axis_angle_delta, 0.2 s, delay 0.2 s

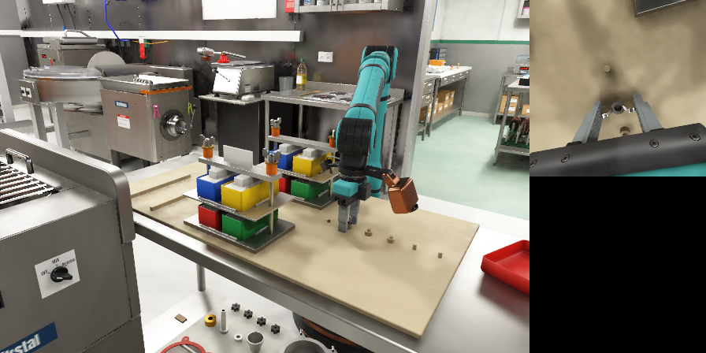R 677 6 26, 0 0 -100, -95 31 0, 47. Base. Camera 1561 106 465, -88 -32 -34, -35 94 1

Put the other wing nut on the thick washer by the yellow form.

position: -1.0 -0.7 6.7; rotation: 0.00 0.01 -1.00 9.1; gripper: 3.7
